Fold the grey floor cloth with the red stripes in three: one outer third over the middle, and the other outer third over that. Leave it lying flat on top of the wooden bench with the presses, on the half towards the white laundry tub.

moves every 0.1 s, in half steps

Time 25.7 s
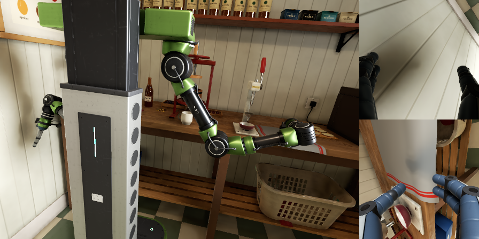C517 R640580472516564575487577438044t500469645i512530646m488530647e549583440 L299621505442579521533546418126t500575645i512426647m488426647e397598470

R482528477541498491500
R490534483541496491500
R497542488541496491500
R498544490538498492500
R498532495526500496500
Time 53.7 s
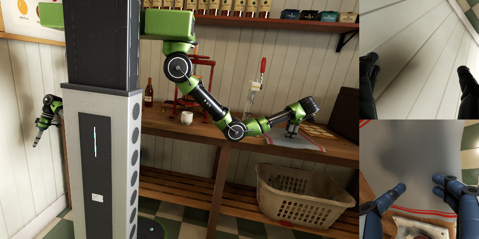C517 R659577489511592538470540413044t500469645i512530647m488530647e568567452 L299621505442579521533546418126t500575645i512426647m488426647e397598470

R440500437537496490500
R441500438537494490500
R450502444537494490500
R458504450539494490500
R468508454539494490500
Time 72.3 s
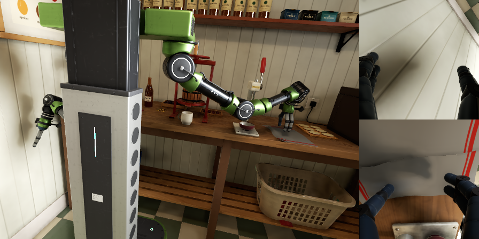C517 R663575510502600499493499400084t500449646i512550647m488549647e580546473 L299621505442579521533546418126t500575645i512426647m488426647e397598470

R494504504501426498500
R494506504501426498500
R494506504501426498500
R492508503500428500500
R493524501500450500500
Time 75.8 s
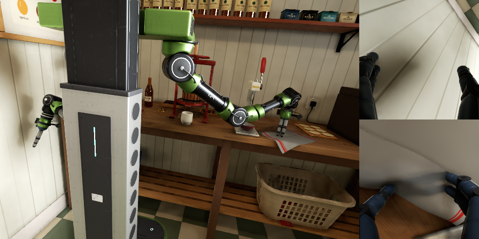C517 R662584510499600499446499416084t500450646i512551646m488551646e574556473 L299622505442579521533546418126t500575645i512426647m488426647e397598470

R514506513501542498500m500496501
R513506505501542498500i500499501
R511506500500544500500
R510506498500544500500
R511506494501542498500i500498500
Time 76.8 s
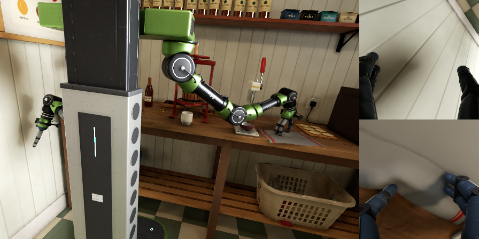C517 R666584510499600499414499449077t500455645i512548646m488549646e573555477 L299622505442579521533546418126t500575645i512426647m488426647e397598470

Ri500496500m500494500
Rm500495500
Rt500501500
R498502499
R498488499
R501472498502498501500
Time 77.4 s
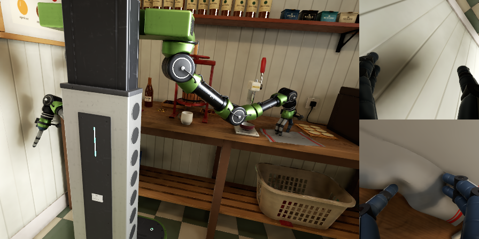C517 R666584510499600499414499449073t500456645i512546646m488546646e573555477 L299622505442579521533546418126t500575645i512426647m488426647e397598470

R505460498503480499500
R508458497501460498500t500493500i500505500m500505500
R507470499500446500500
R507482499500442500500
R507494499500442500500
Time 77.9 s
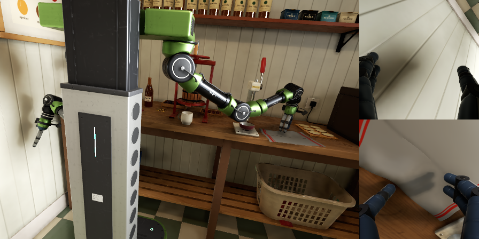C517 R668577510499600499432499426082t500450646i512549647m488549646e578549475 L299621505442579521533546418126t500575645i512426647m488426647e397598470

R507496499500442500500
R508496501502442501500
R506496501502444501500
R503496499502462501500
R501496498
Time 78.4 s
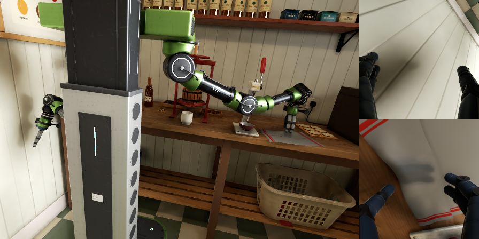C517 R670577511499600499469499405083t500449645i512550646m488550646e583539474 L299621505442579521533546418126t500575645i512426647m488426647e397598470

hold
hold
hold
R498504499500498500500t500508500i500491500m500491500
R499512497t500512500i500488500m500488500
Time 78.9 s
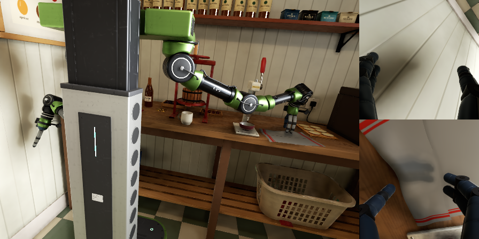C517 R670578511499600499471499404076t500453646i512546647m488546646e583538474 L299621505442579521533546418126t500575645i512426647m488426647e397598470

R499516497t500507500i500494500m500494500
R500518496501498498500t500507500i500495500m500495500
R500520496t500503500i500497500m500497500
R499520497t500508499i500494500m500494500
R498518499t500517496i500486498m500486498
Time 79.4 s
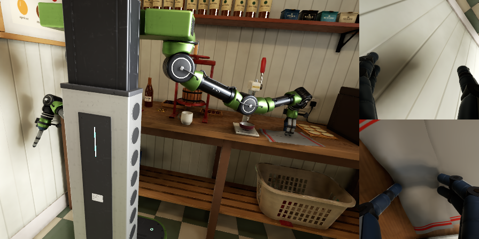C517 R671583510500600499472499404056t500464645i512537647m488537646e583539473 L299621505442579521533546418126t500575645i512426647m488426647e397598470

R498514499t500504500i500497500m500497500
R496510498t500495501i500502500m500502500
R496506498i500506501m500506501
R497506497i500506501m500506501
Rt500495501i500505501m500505501
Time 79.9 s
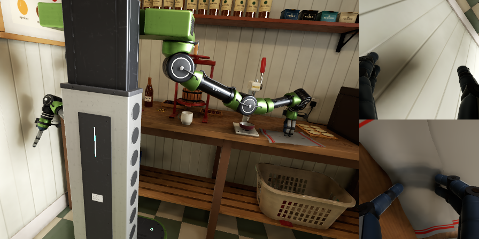C517 R671584510500600499472499404053t500464645i512534646m488534646e583540473 L299622505442579521533546418126t500575645i512426647m488426647e397598470

R498506488499508502500i500505501m500506501
R497506481499516502500t500496500i500506501m500506501
R496506472500520500500t500496500m500506501
R496506472500520500500i500506501
R496506479500514500500
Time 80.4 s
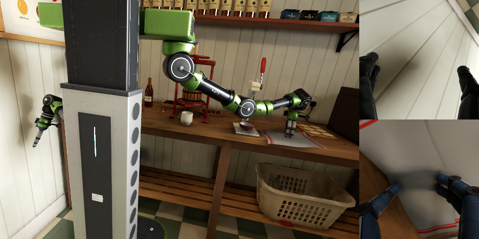C517 R670584507500600499461499408060t500460645i512537647m488537647e581544472 L299622505442579521533546418126t500575645i512426647m488426647e397598470

Rm500505500
Rt500501500m500504500
R498506495t500503500i500499500m500499500
Rt500507499i500495499m500494500
Rt500510499i500492499m500491500
Rt500509499i500492499m500492499
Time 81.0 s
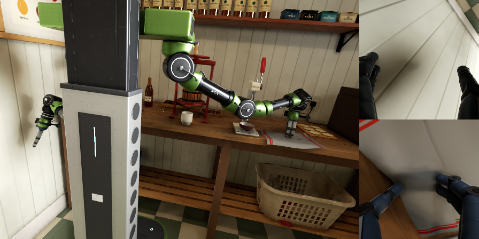C517 R670584506500600499460499408052t500465645i512534646m488535646e581545471 L299622505442579521533546418126t500575645i512426647m488426647e397598470

R498500499503500499500
R497480497510500498500t500502500i500496500m500495500
R492460488517498496500
R476452464527496492500t500497501i500503501m500502501
R454460439535494489500t500492501i500509501m500508501
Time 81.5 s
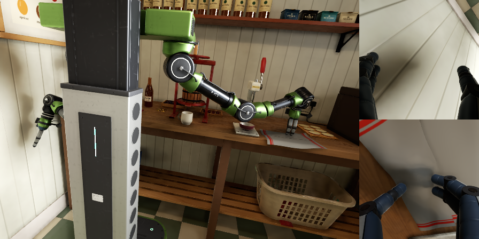C517 R669579504502600508461508408042t500470645i512529646m488529646e580549468 L299621505442579521533546418126t500575645i512426647m488426647e397598470

R442474426537494490500
R457486447525496493500
Ri500502500
hold
hold
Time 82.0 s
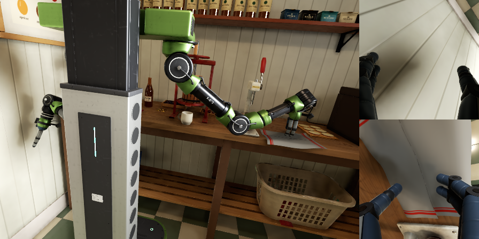C517 R662576495507597524464525410057t500462646i512537647m488537647e573561459 L299621505442579521533546418126t500575645i512426647m488426647e397598470

hold
hold
R473494467513498495500t500505500i500495500m500495500
R449492437527496492500
R436496416537494490500t500505500i500495500m500495500
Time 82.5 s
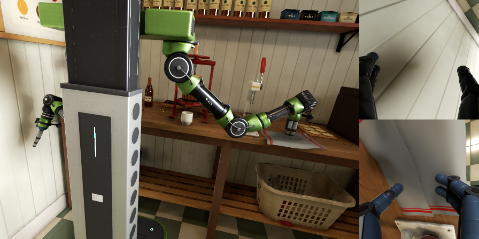C517 R658576490509595531466532412051t500465646i512534647m488534647e569566455 L299621506442579521533546418126t500575645i512426647m488426647e397598470

R439496420540494489500
R447498430540494489500t500510498i500492499m500492499
R458500441538492488500t500504499i500497499m500497499
R466504451537492490500t500499500i500499500m500499500
R473510456539494490500t500496501m500502500
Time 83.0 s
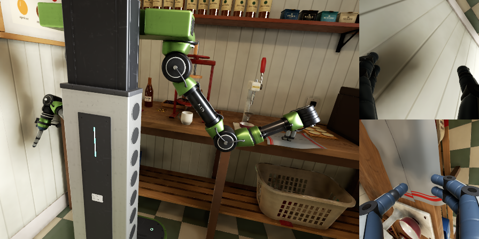C517 R648575476515580558475560424039t500472645i512528646m488528646e557577443 L299621505442579521533546418126t500575645i512426647m488426647e397598470

R475516461539494490500i500502501
R480520465540494489500i500501500
R484524471538494488500
R488526477538494488500
R492532483538494488500
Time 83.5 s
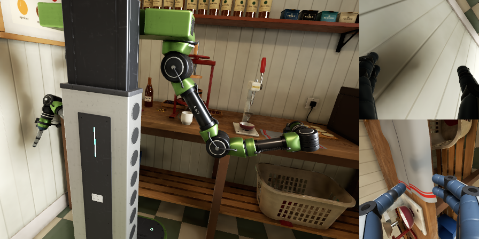C517 R644580469518558580484582444044t500469645i512530646m488530646e550581438 L299621505442579521533546418126t500575645i512426647m488426647e397598470

R495536487538494488500
R498542490538494488500
R497544492535494489500
R498532495525496493500
hold
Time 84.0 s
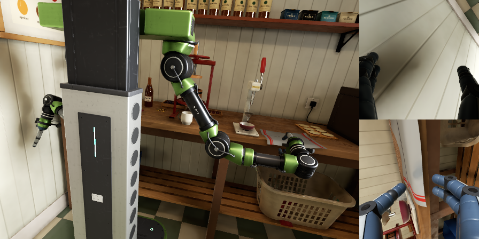C517 R643588467518532593494595469044t500469645i512530646m488530646e550581436 L299621505442579521533546418126t500575645i512426647m488426647e397598470

hold
hold
hold
hold
hold
R499498502
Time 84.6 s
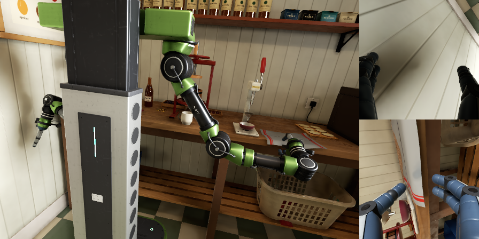C517 R643589467518531593494595470044t500469645i512530646m488530646e550581436 L299621505442579521533546418126t500575645i512426647m488426647e397598470

hold
hold
hold
R500498511
R502498520
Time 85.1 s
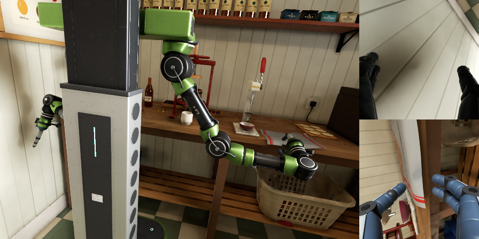C517 R643589468518531593494595470044t500469645i512530646m488530646e550581436 L299621505442579521533546418126t500575645i512426647m488426647e397598470

R504500528
R503500529
R503500529
R504498528
R501498518
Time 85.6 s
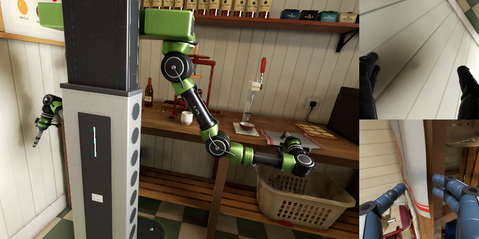C517 R645589475518531593494595469044t500469645i512530646m488530646e550581439 L299621505442579521533546418126t500575645i512426647m488426647e397598470

hold
hold
hold
Rt500510500i500492500m500492500
Rt500512501i500490501m500491501
Rt500513501i500490501m500491501
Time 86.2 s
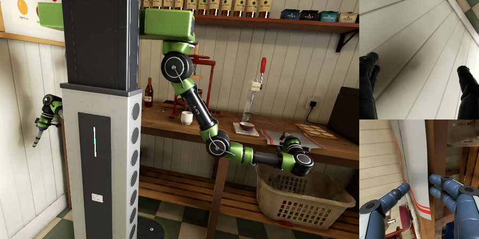C517 R645589476518531593494595469028t500478646i512523647m488523647e550581439 L299621505442579521533546418126t500575645i512426647m488426647e397598470

Rt500513500i500490500m500490500
Rt500514498i500488499m500489499
Rt500511498i500488498m500488498
Ri500489497m500488497
R497498501
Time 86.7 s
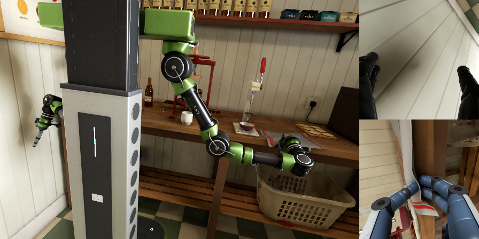C517 R645589476518531593494595470000t500492645i512508645m488509645e550581439 L299621505442579521533546418126t500575645i512426647m488426647e397598470

hold
hold
hold
hold
R499486502486500503500
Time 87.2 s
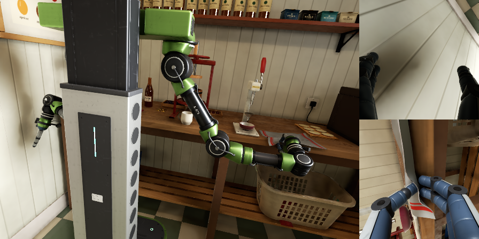C517 R645589476518532593494595469000t500492645i512508645m488508645e550582439 L299621505442579521533546418126t500575645i512426647m488426647e397598470

R500476504472500505500
R501466507460500507500
R501468509457500508500m500497499
R502470510457500508500
R503474512458500506500
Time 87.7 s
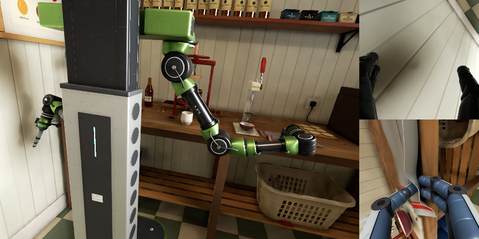C517 R645583477515559579489581442000t500492645i512507645m488507645e552581441 L299621505442579521533546418126t500575645i512426647m488426647e397598470

R505478515458500506500
R504480517457500508500
R504482521457500508500
R504484526457500508500
R506486531457500508500
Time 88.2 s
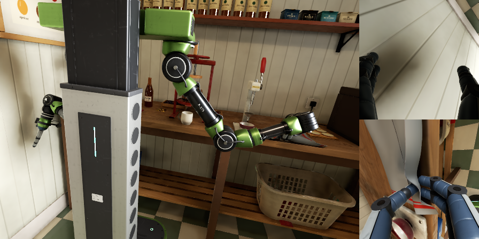C517 R647581481511581558485559421000t500492645i512507645m488507645e558577445 L299621505442579521533546418126t500575645i512426647m488426647e397598470

R508486532457500508500
R508486532458500506500
R506488531458500506500
R505488530457500508500
R505488528457500508500
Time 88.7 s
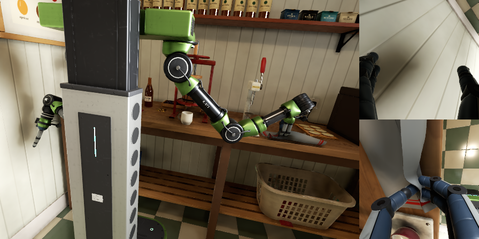C517 R649579488504597525482526405000t500492645i512507645m488507645e566570454 L299621505442579521533546418126t500575645i512426647m488426647e397598470

R505488528457500508500
R505488528458500506500
R506488533458500506500
R507486535459500509500
R510480539466500514500
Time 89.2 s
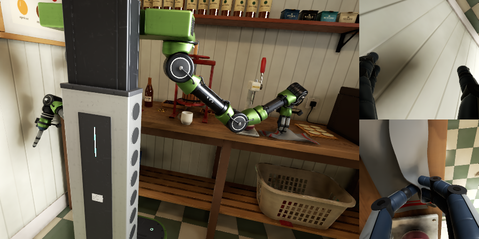C517 R651577495497600493481492402000t500492645i512507645m488507645e573560466 L299621505442579521533546418126t500575645i512426647m488426647e397598470

R514472545476498520500
R517462553485498526500
R518456555490498528500
R510464539496500520500
R503480519
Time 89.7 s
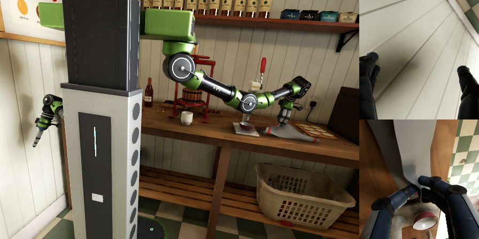C517 R654570505479596482485479403000t500492645i512507645m488507645e583538476 L299621505442579521533546418126t500575645i512426647m488426647e397598470

hold
hold
hold
hold
hold
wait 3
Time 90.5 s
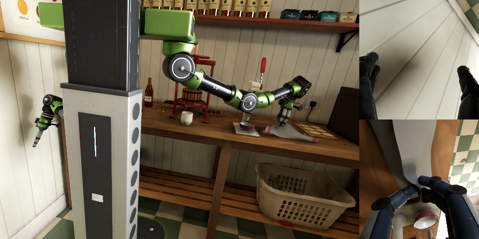C517 R654569505479596483485480403000t500492645i512507645m488507645e583537476 L299621505442579521533546418126t500575645i512426647m488426647e397598470

R489510511503510499500
R482522523503520499500
R475532528503522499500
R474534526502516501500
R476536520500510500500
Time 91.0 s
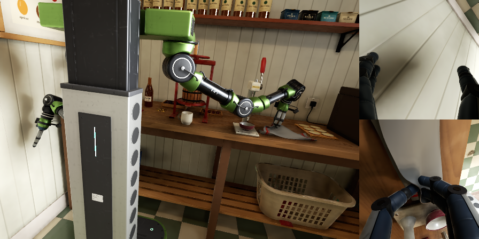C517 R650575511478597487473481405000t500492645i512507645m488507645e580544477 L299621505442579521533546418126t500575645i512426647m488426647e397598470

R479534513498502499500
R484534506496490500500
R488532502492480503500
R494520499492480503500
hold
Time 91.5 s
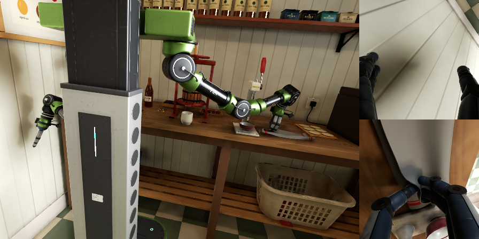C517 R648582512478596481482477404000t500492645i512507645m488507645e578547479 L299621505442579521533546418126t500575645i512426647m488426647e397598470

hold
R497498497
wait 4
R497498497
hold
hold
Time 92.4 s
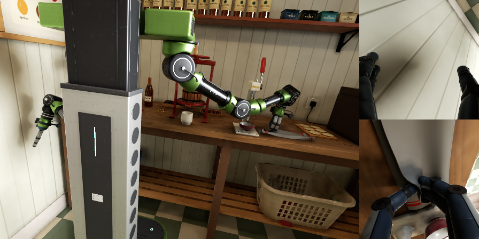C517 R648583512478596480483476404000t500492645i512507645m488507645e578547479 L299621505442579521533546418126t500575645i512426647m488426647e397598470

hold
R497494503505504498500
R497492507510506496500
R496492509515508495500
R496492509515508495500
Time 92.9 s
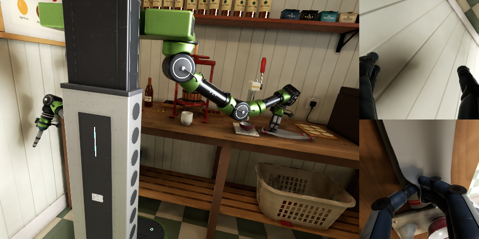C517 R648582513479597487479483404000t500492645i512507645m488507645e577549478 L299621505442579521533546418126t500575645i512426647m488426647e397598470

R495494507512506498500
hold
R497496501
hold
hold
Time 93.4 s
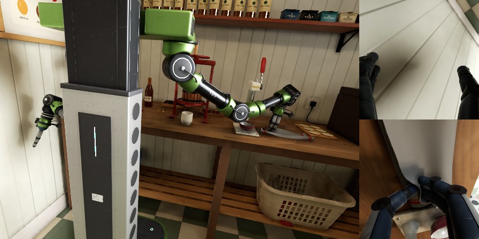C517 R647582514479597491477486404000t500492645i512507645m488507645e576551477 L299621505442579521533546418126t500575645i512426647m488426647e397598470

R500498500t500488501i500512502m500512502
R501500503t500479500i500521502m500521502
R500500504t500482500i500518502m500519501
R499498506t500492500i500509500m500509500
R499496506503500499500i500501500m500501500
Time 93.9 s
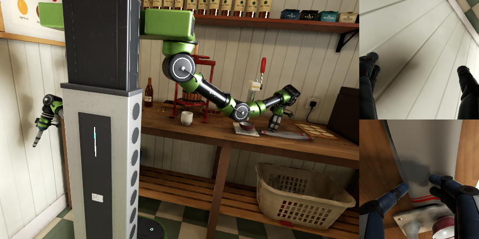C517 R648582515479597491477486404033t500474645i512524647m488525647e576550478 L299621505442579521533546418126t500575645i512426647m488426647e397598470

R499494506t500502500m500498500
R499492508507502499500
R499486513510502498500i500499500
R502476510512502497500
R507466503513502495500
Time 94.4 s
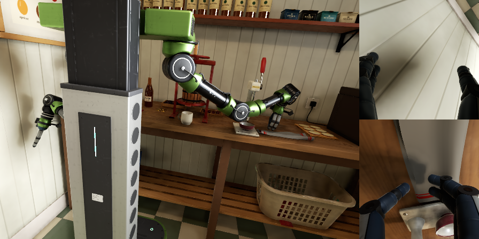C517 R649579518481598498476493403030t500476645i512523647m488523647e577550477 L299621505442579521533546418126t500575645i512426647m488426647e397598470

R515462491510500491500
R524462480506498485500
R529464473503496484500
R530466469503496484500
R529470467504496484500
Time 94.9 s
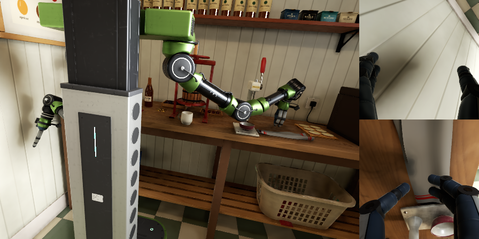C517 R655571513492600502477500403030t500476645i512523647m488523647e578548475 L299621505442579521533546418126t500575645i512426647m488426647e397598470

R530474460506494485500
R530476456508494486500
R529476458508494486500
R519484471
R508490486
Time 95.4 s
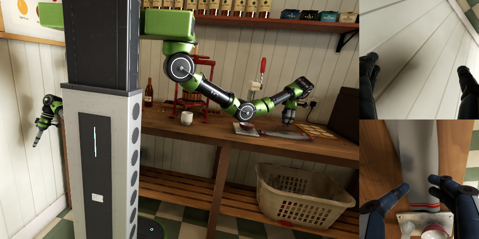C517 R661567506501600507481507402030t500476645i512523647m488523647e580547469 L299621505442579521533546418126t500575645i512426647m488426647e397598470

R500496496
hold
hold
R519498491498498490500t500496500i500504500m500504500
R539498484493494480500t500487500i500513500m500513500
